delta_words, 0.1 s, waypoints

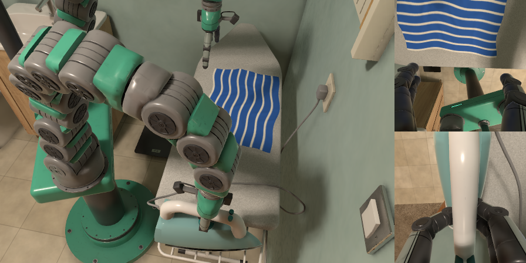R 21 708 332, -8 100 1, 18 0 98, 0, tips 0 -2 142, 12 5 144, -12 4 143. L 43 582 859, 0 100 0, -21 0 -98, 126, tips 0 75 145, 12 -74 147, -12 -74 147. Camera 1721, 0 75 66, 100 0 0

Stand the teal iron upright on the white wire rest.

R left 2 down 41 near 3 tipaway 0t500517491i500483491m500483491 L right 0
